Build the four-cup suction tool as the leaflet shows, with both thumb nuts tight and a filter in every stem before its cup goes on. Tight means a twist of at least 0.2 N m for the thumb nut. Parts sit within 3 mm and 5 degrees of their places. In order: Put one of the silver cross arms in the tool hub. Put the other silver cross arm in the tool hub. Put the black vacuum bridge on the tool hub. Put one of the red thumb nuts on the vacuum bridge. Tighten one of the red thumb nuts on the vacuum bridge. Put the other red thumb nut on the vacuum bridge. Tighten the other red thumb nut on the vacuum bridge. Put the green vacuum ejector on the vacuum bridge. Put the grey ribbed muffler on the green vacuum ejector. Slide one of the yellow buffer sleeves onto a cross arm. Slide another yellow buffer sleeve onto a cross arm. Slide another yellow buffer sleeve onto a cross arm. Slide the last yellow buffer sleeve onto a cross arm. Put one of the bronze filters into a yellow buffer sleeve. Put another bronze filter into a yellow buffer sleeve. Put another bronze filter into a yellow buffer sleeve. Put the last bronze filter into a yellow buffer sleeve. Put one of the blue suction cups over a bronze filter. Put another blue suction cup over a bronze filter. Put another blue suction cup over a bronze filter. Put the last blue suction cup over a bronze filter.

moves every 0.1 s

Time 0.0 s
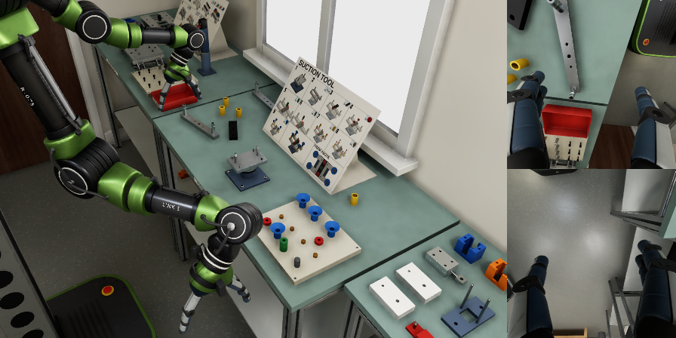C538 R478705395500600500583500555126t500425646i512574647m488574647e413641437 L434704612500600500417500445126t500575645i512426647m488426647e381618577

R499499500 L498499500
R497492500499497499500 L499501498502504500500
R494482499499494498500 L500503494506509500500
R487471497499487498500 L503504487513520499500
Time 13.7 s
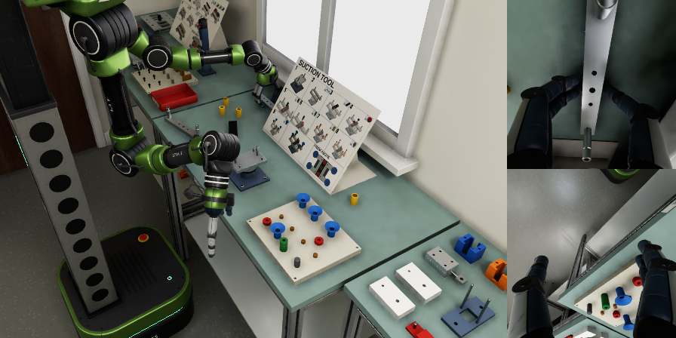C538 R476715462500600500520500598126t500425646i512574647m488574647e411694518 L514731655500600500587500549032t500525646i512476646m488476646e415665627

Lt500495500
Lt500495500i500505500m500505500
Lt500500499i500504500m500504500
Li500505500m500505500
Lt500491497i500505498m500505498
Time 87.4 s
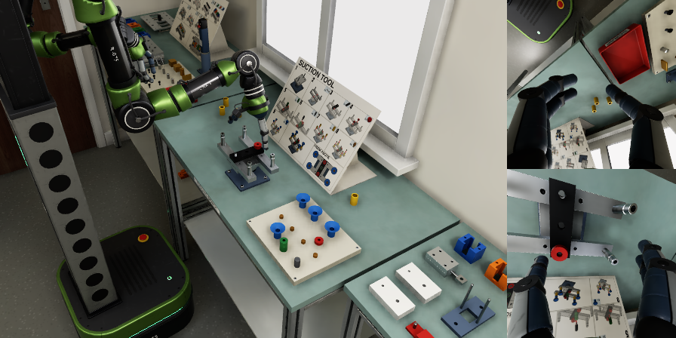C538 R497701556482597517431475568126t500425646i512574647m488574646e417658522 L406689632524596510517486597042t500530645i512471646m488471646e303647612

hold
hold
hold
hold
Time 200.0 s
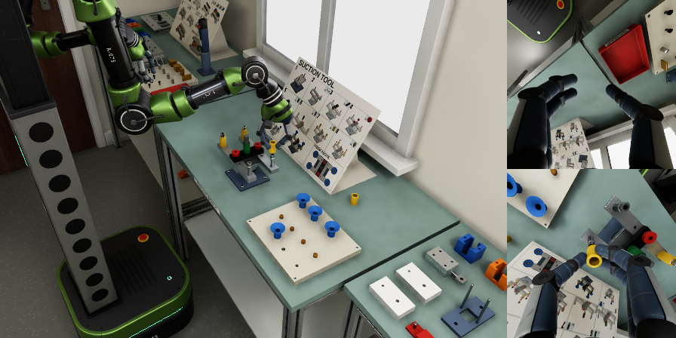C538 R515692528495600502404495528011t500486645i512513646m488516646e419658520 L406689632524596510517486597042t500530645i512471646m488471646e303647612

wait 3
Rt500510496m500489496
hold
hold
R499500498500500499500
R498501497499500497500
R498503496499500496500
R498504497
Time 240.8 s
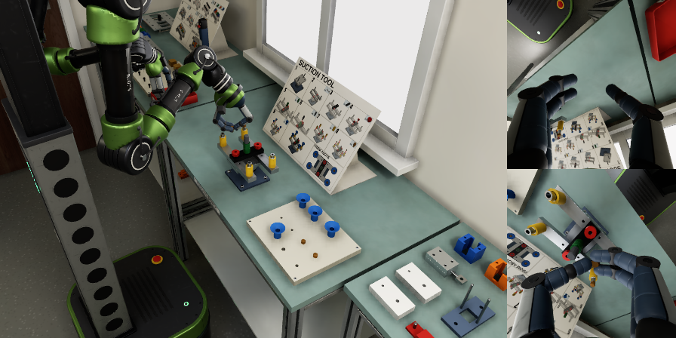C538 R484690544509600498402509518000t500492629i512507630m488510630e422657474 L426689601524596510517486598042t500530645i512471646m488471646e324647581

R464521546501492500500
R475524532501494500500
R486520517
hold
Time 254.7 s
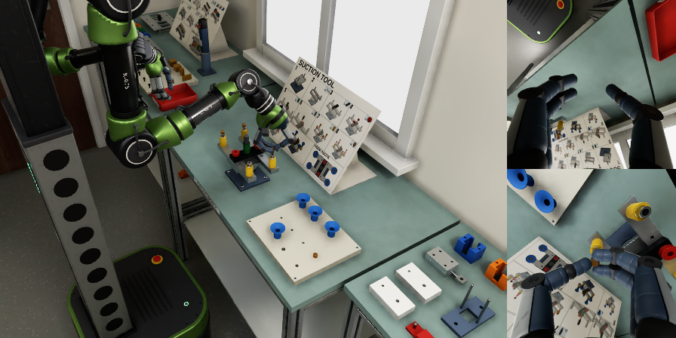C538 R516698527509600497402509520000t500492629i512509631m488508630e424658483 L426689601524596510517486598042t500530645i512471646m488471646e324647581

R499506500
R499506499
R499507499
R499507499
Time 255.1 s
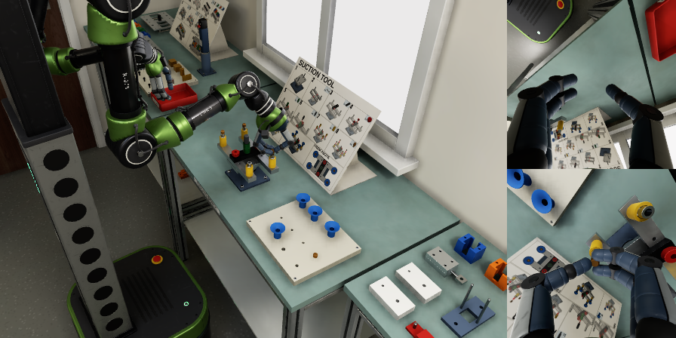C538 R516700527509600497402509520000t500492629i512509631m488508630e424658483 L426689601525596510517486598042t500530645i512471646m488471646e324647581

R500507499
R500505500
hold
R499499500
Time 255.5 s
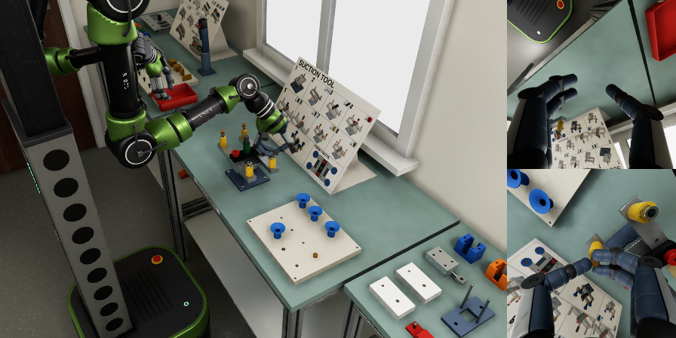C538 R515702527509600497402509520000t500492628i512509630m488508630e423658483 L426689601525596510517486598042t500530645i512471646m488471646e324647581

hold
hold
R500500499
hold
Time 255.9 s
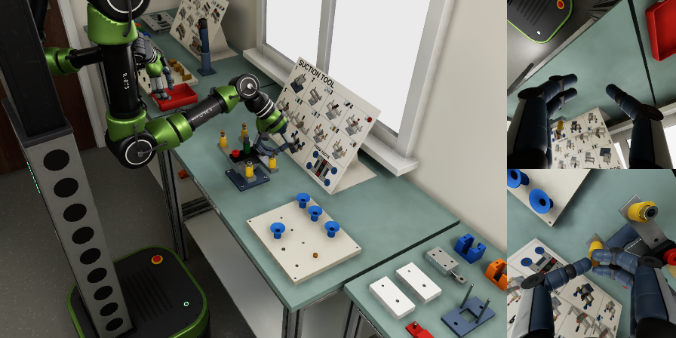C538 R515702527509600497402509520000t500492628i512509631m488508630e423658483 L426689601524596510517486598042t500530645i512471646m488471646e324647581

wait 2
Rt500500499i500499499m500501500
Rt500495501i500503500m500505501
Rt500492501i500506500m500508501
Rt500492501i500507500m500508501
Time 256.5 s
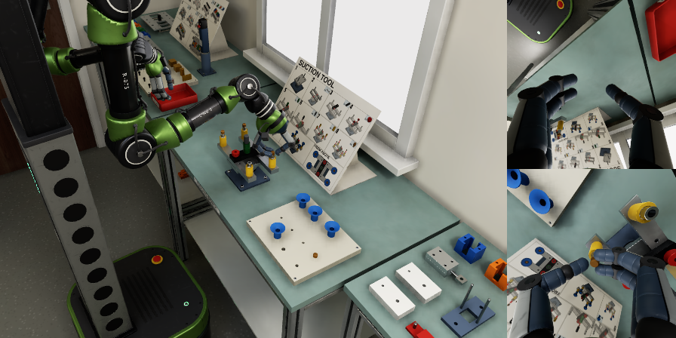C538 R516702527509600497402509520010t500486629i512513630m488513631e423658483 L426689601525596510517486598042t500530645i512471646m488471646e324647581

hold
Rt500498500m500502500
Ri500501500
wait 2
R499486498
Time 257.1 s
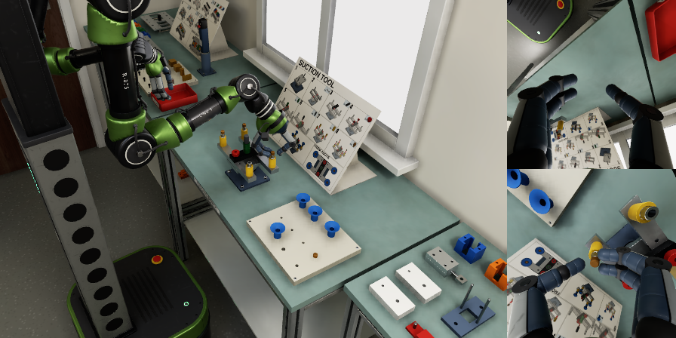C538 R516702527509600497402509520016t500483629i512516630m488516631e423658483 L426689601525596510517486598042t500530645i512471646m488471646e324647581

R499472497
R499454497
R499444496500502500500
R503445486500503501500
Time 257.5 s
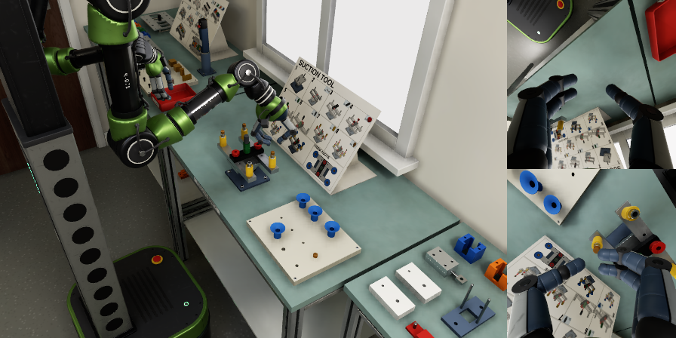C538 R515688526509600497403510521016t500483629i512516630m488516631e425658484 L426689601525596510517486598042t500530645i512471646m488471646e324647581

R509454474500505501500
R515479458500506501500
R520504448500507501500
R521524442500507500500
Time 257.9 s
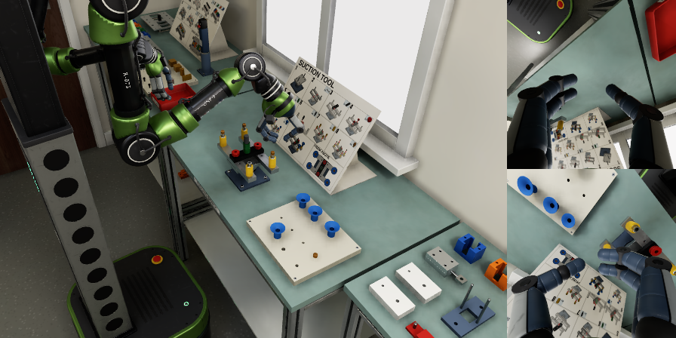C538 R520682513508600497404508527016t500483629i512516630m488516631e426659486 L426689601525596510517486598042t500530645i512471646m488471646e324647581

R522533442500507500500
R522536442500508500500
R523537443500508500500
R523537444500508500500
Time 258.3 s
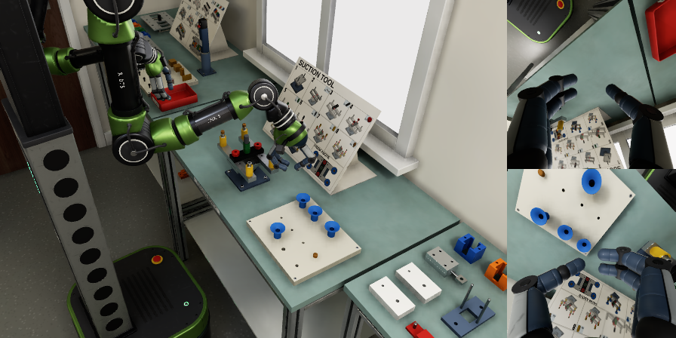C538 R527693495507600497407507535016t500483629i512516630m488516631e424658486 L426689601525596510517486598042t500530645i512471646m488471646e324647581

R522537444500508499500
R521537444500508499500
R521537445500508499500
R521538444500508500500
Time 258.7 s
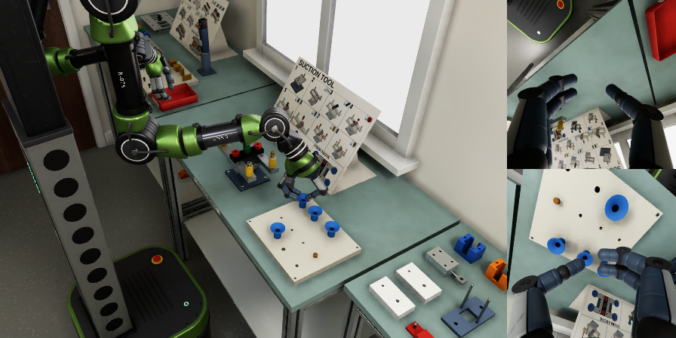C538 R533705477506600497410507543016t500483629i512516630m488516631e427659488 L426689601525596510517486598042t500530645i512471646m488471646e324647581

R521540443500508500500
R519541443499507500500
R517539446499506500500
R514533453499505499500
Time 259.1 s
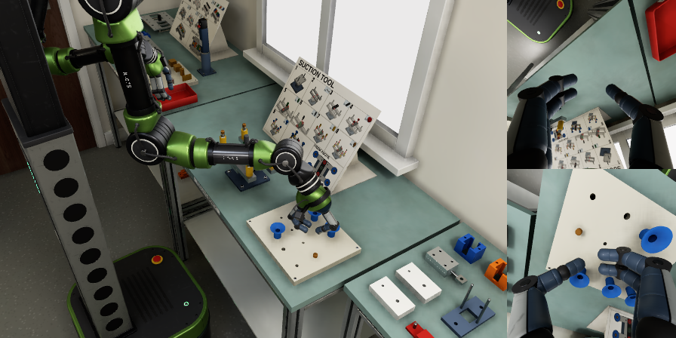C538 R539718460505600497413506550016t500483629i512516630m488516631e435659487 L426689601525596510517486598042t500530645i512471646m488471646e324647581

R512525463
R507515477500502499500
R504507488
hold
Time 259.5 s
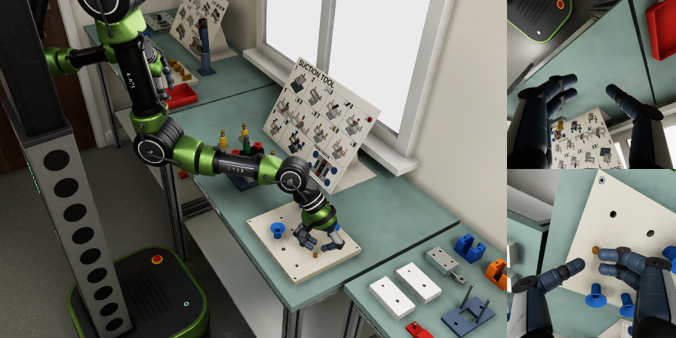C538 R542723452506600497415507552016t500483629i512516630m488516631e441658485 L426689601524596510517486597042t500530645i512471646m488471646e324647581

hold
hold
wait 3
R500508500
R500516501499500500500
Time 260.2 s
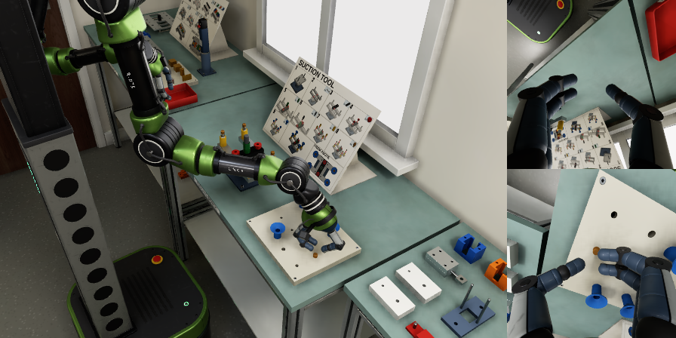C538 R542723452506600496415507552016t500483629i512516630m488516631e441658485 L426689601524596510517486597042t500530645i512471646m488471646e324647581

R500523501
R498524501
R498517500
hold
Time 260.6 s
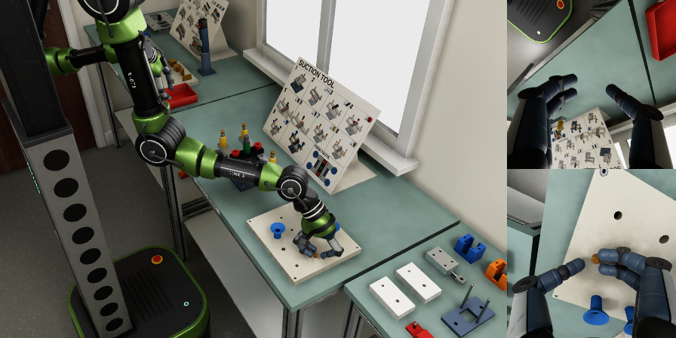C538 R542731452506600496415507552016t500483629i512516630m488516631e442658485 L426689601524596510517486598042t500530645i512471646m488471646e324647581

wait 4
R499501501
hold
hold
R500501500
R500501500i500500501
hold
Rm500501501
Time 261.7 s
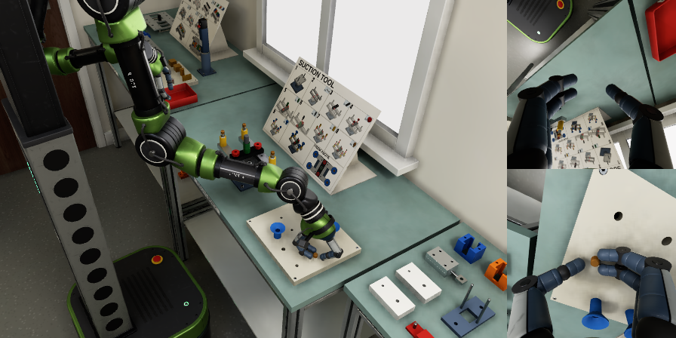C538 R542731452506600496415507552016t500483629i512516630m488515630e442658485 L426689601525596510517486598042t500530645i512471646m488471646e324647581

hold
Rt500505500i500495501m500496501
Ri500495500
Rt500505500i500495500m500496500
Rt500505500i500495500m500495500
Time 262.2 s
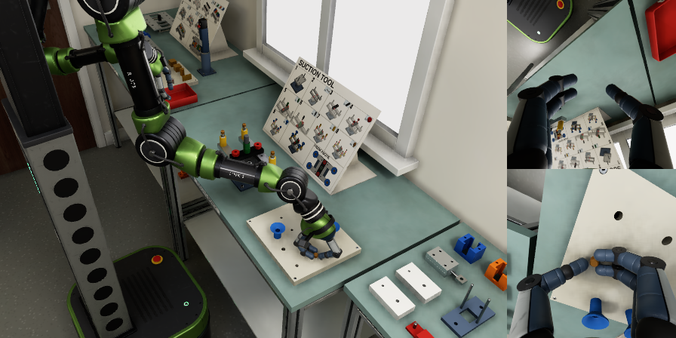C538 R542731452506600496415507552006t500488629i512511630m488512630e442658485 L426689601525596510517486598042t500530645i512471646m488471646e324647581

R499500500t500505500i500495500m500495500
R499500500t500505500i500501500
Rt500499500i500501500m500495500
R499501500t500501499i500499499m500499499
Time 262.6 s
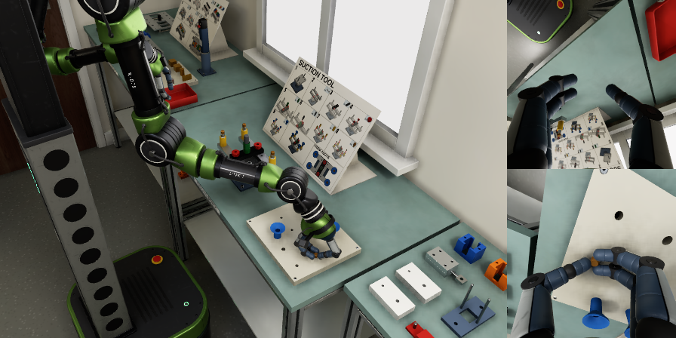C538 R542731452506600496415507552002t500490629i512511631m488508631e442658485 L426689601524596510517486598042t500530645i512471646m488471646e324647581

Rt500503498i500496498m500499498
Rt500505497i500495498m500499498
Rt500504498i500496499m500498499
hold
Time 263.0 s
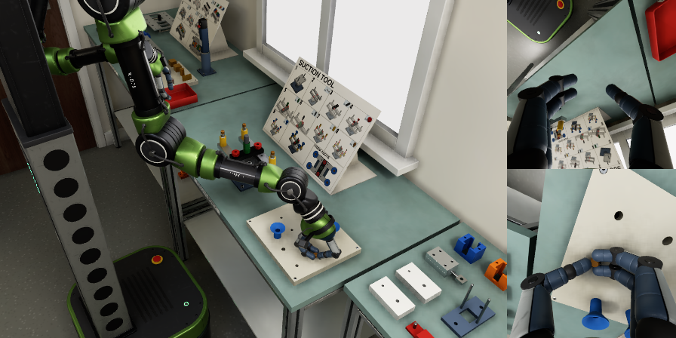C538 R542731452506600496415507552000t500491628i512509630m488508630e442658485 L426689601524596510517486598042t500530645i512471646m488471646e324647581

hold
R499489502500500499500i500497499
R499477505499500498500
R500455515498500496500
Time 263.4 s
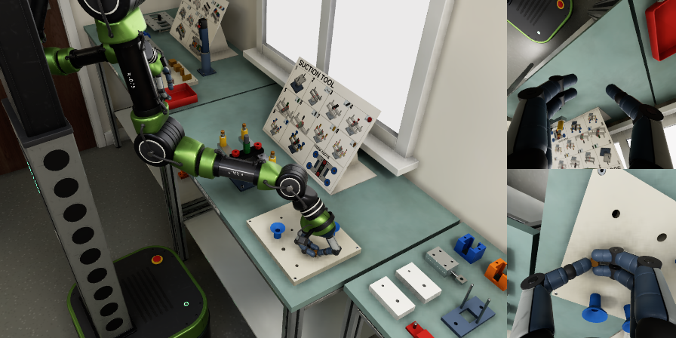C538 R542728453507600495415508552000t500492628i512508630m488508630e441658485 L426689601524596510517486597042t500530645i512471646m488471646e324647581

R499436525497500495500
R494425534497500494500
R487422540498500494500
R478426546500500495500
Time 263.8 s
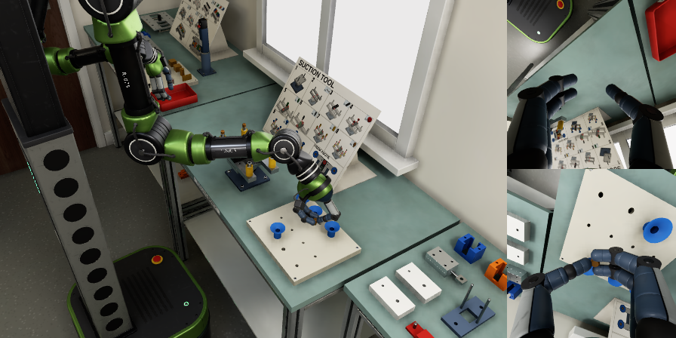C538 R540705463513599492416516551000t500492628i512508630m488508630e434659487 L426689601524596510517486598042t500530645i512471646m488471646e324647581

R471430551501500496500
R462439554502499498500
R455448557
R448463561503497501500
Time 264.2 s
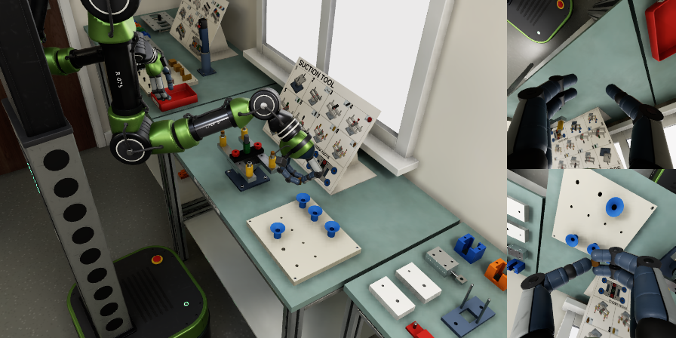C538 R529686481516598493416518551000t500492628i512508630m488508630e424658488 L426689601524596510517486598042t500530645i512471646m488471646e324647581

R444477564504495502500
R442495565503492504500
R442510564502490505500
R445527562501487506500
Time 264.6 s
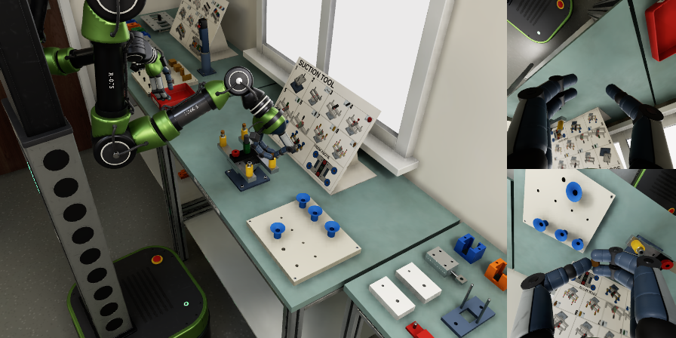C538 R512684502514599496411514544000t500492628i512508630m488508630e413657482 L426689601524596510517486598042t500530645i512471646m488471646e324647581

R449538558500485506500
R459540545499486505500
R469534531499488504500
R482523516
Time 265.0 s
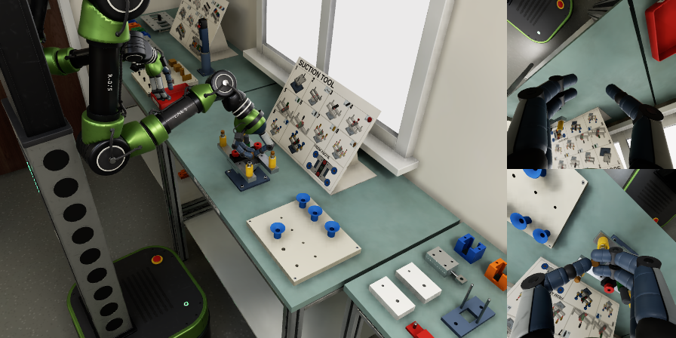C538 R500695516510599497405510531000t500492628i512508630m488508630e410655473 L426689601525596510517486598042t500530645i512471646m488471646e324647581

R491512507
Rt500502499m500498499
hold
hold
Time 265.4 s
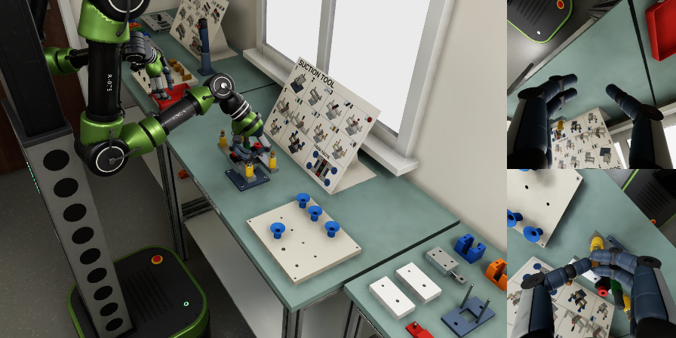C538 R498697517509600497405509529000t500492629i512508630m488508630e409655471 L426689601525596510517486598042t500530645i512471646m488471646e324647581

Ri500499499
hold
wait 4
R499501500
R499502499499500499500
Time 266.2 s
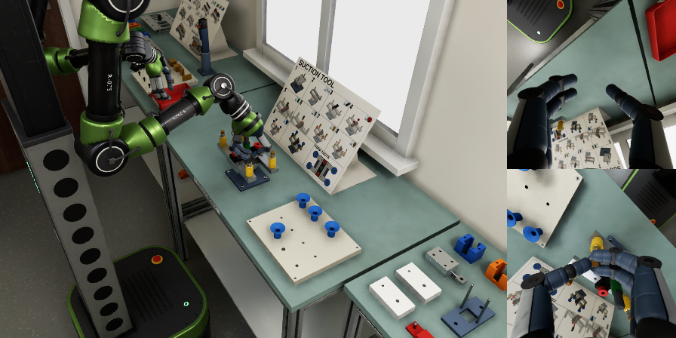C538 R498697517509600497405509529000t500492629i512508630m488508630e409655471 L426689601525596510517486598042t500530645i512471646m488471646e324647581

R499504499
R500505499
R500506499
R499506499
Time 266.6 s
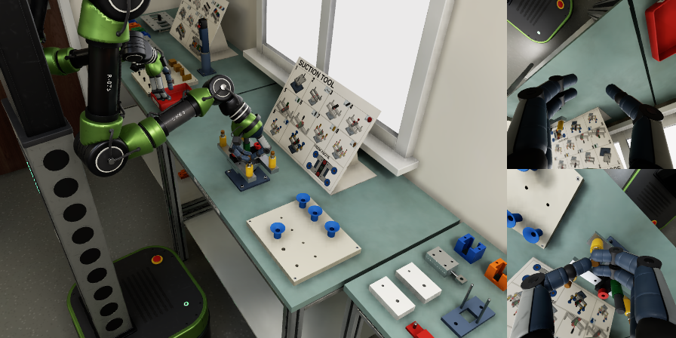C538 R498699517510599496405510529000t500492629i512508630m488508630e409655471 L426689601525596510517486598042t500530645i512471646m488471646e324647581

R499506500
R499506500
R499506500
R500506499
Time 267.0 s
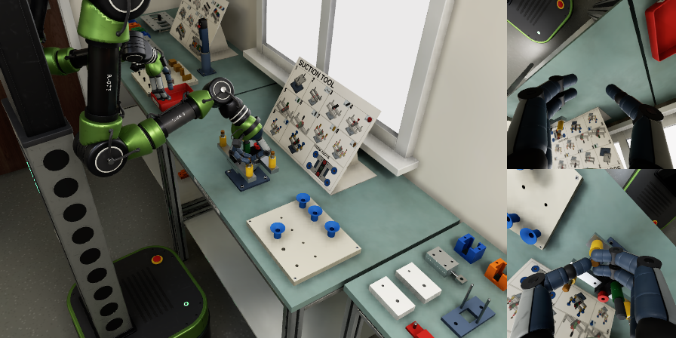C538 R498701517510599496405510529000t500492629i512508630m488508630e409655471 L426689601525596510517486598042t500530645i512471646m488471646e324647581

R500505499
hold
hold
hold
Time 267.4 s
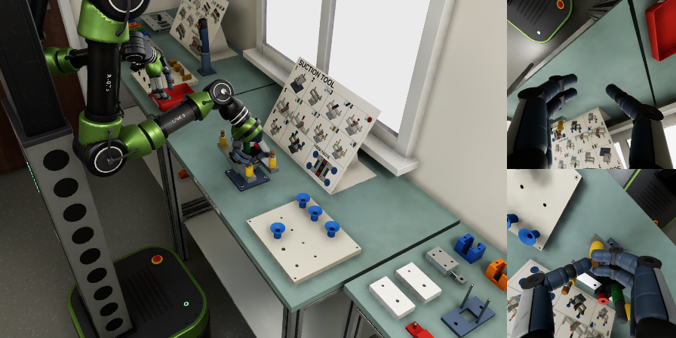C538 R498702517510599496405510529000t500492628i512508630m488508630e409654471 L426689601525596510517486598042t500530645i512471646m488471646e324647581

Rt500500502i500501502m500501502
Rt500486513i500514512m500514512
Rt500460520i500539519m500539519
Rt500442515i500556516m500555516
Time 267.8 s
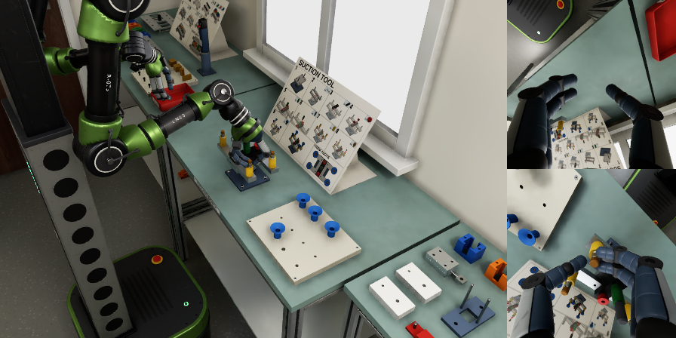C538 R498702517509599496405510529026t500478641i512521642m488521642e408654471 L426689601525596510517486598042t500530645i512471646m488471646e324647581

Rt500448505i500551505m500551505
Rm500532498
Rt500486497i500515497m500515497
Rt500495498m500506498
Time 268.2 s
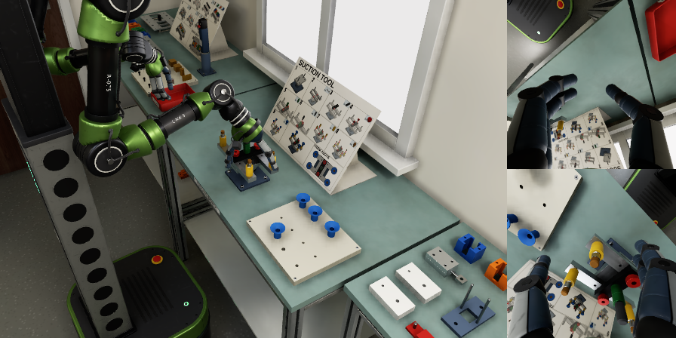C538 R498702517510599496405510529126t500427646i512571647m488571648e409654471 L426689601525596510517486598042t500530645i512471646m488471646e324647581

hold
R500492500t500508500i500491500m500493500
R500479500t500512500i500488500m500489500
R506464499t500511500m500489500
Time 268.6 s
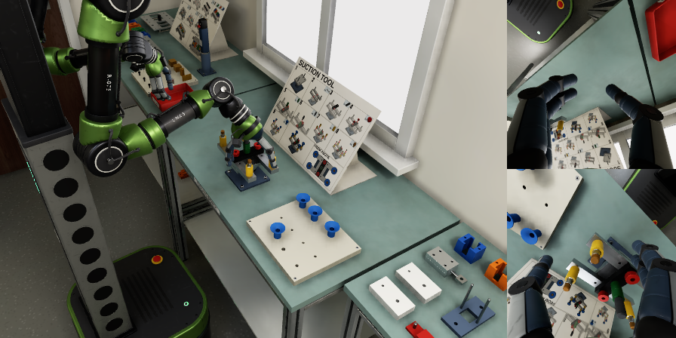C538 R498699517510599497405510529113t500434646i512564647m488565647e409655471 L426689601525596510517486598042t500530645i512471646m488471646e324647581

R517453495500500501500t500510499i500491499m500490499
R532458489500500502500t500511499i500490499m500490499
R546477483500500503500t500511500i500489500m500489500
R556498479500500503500t500512500i500489500m500488500
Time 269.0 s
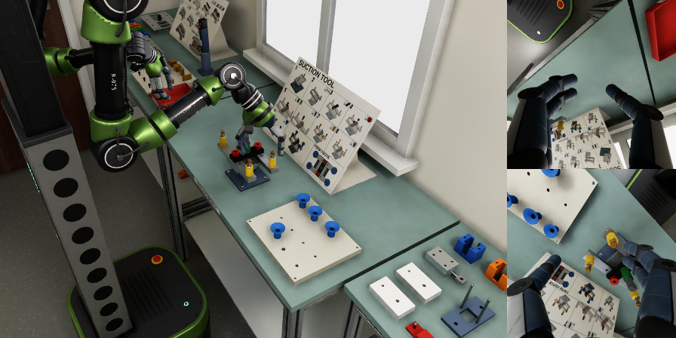C538 R508688513507600497405508529089t500447645i512553647m488552647e414657478 L426689601525596510517486598042t500530645i512471646m488471646e324647581

R562513477501500503500t500512500i500488500m500488500
R563523476501500503500t500512500i500488500m500488500
R561531474501500503500t500512500i500488500m500488500
R553541476501500503500t500501500i500499500m500499500
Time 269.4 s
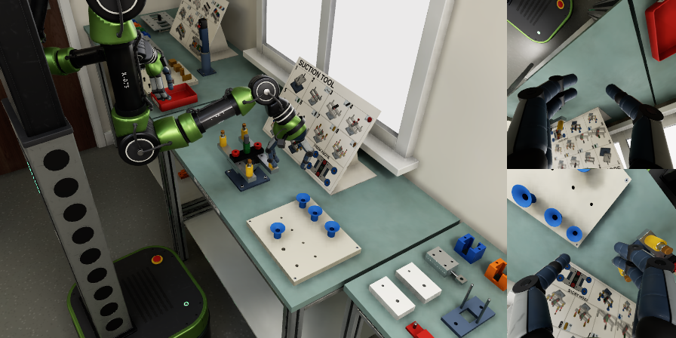C538 R528695506503600498404503529061t500461646i512539647m488538647e427659487 L426689601525596510517486598042t500530645i512471646m488471646e324647581

R540551482501500503500t500505500i500496500m500496500
R526554488501500502500t500501500i500499500m500499500
R514551493501500501500t500505500i500496500m500496500
R506538496t500503500
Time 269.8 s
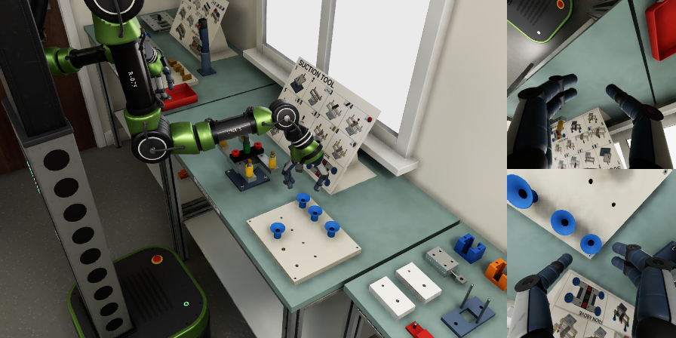C538 R537711501500600500404500529057t500463646i512537647m488537647e435659489 L426689601524596510517486598042t500530645i512471646m488471646e324647581

R502523499
Rt500506499i500495499m500495499
R499503500t500502500i500499500m500499500
Rt500499500i500498500m500499500
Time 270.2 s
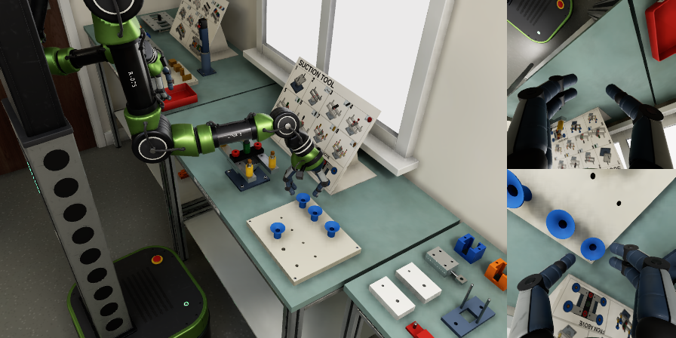C538 R537715501500600500404500529050t500467645i512534646m488534646e436659489 L426689601524596510517486598042t500530645i512471646m488471646e324647581

hold
hold
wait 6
R500510499
R500521499500499501500
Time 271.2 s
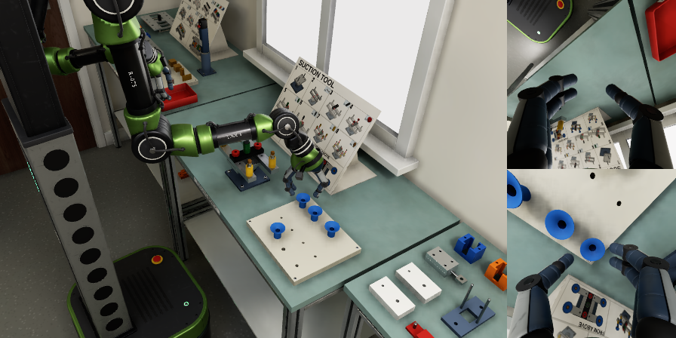C538 R537717501500600500404500529052t500465645i512534647m488534646e435659489 L426689601524596510517486598042t500530645i512471646m488471646e324647581

R500530499
R500531499
R499523498
hold
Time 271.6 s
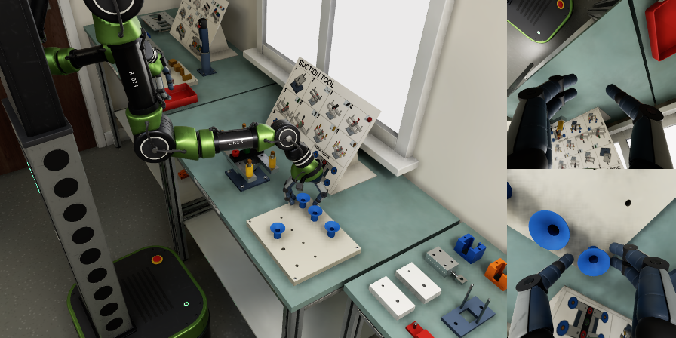C538 R537726501499600500404499528052t500465645i512534647m488534646e437658489 L426689601524596510517486598042t500530645i512471646m488471646e324647581

hold
hold
R499500500
hold
Rt500508500i500492500m500492500
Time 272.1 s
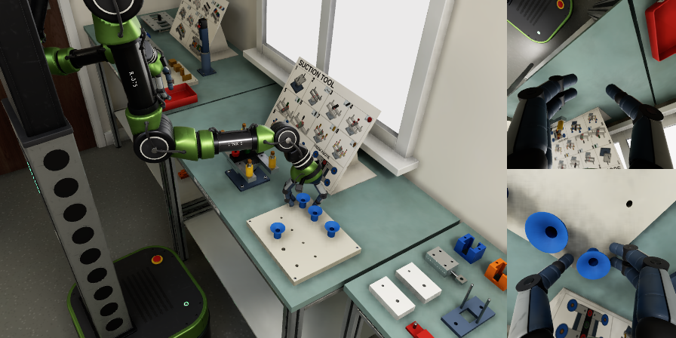C538 R537727501499600500404499528052t500465645i512534647m488534646e437658489 L426689601524596510517486598042t500530645i512471646m488471646e324647581

Rt500512500i500488500m500488500
R499499500t500512500i500488500m500488500
Rt500512500i500488500m500488500
Rt500512500i500488500m500488500
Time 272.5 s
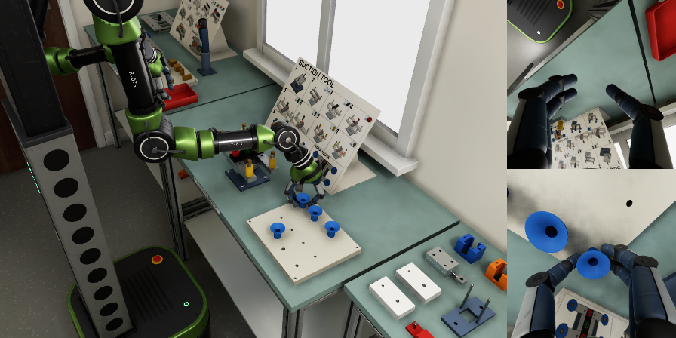C538 R537726501499600500404499528023t500479646i512520647m488520647e437658489 L426689601524596510517486598042t500530645i512471646m488471646e324647581

Rt500506500i500495500m500495500
Rt500508497i500493498m500493498
Rt500518491i500485494m500486494
Rt500527485i500478490m500478490
